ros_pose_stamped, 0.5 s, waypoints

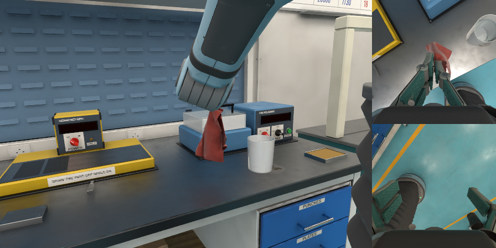R 521 -387 270, 0 0 -100, 0 -100 0, 120. L 498 421 252, 34 23 -91, 27 -95 -14, 2. Camera -171 233 339, 90 37 -21, 37 -93 -4
right_pose: {position: {x: 0.5208, y: -0.3872, z: 0.2696}, orientation: {x: 1.000, y: 0.000, z: 0.000, w: 0.001}}
right_gripper: {position: 0.1200}
left_pose: {position: {x: 0.4984, y: 0.4213, z: 0.2518}, orientation: {x: -0.971, y: -0.120, z: -0.186, w: 0.094}}
left_gripper: {position: 0.0021}

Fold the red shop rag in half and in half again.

right_pose: {position: {x: 0.5208, y: -0.3874, z: 0.2694}, orientation: {x: 1.000, y: 0.000, z: 0.000, w: 0.000}}
left_pose: {position: {x: 0.5142, y: 0.3944, z: 0.2455}, orientation: {x: -0.934, y: -0.298, z: -0.182, w: 0.081}}
left_gripper: {position: 0.0000}
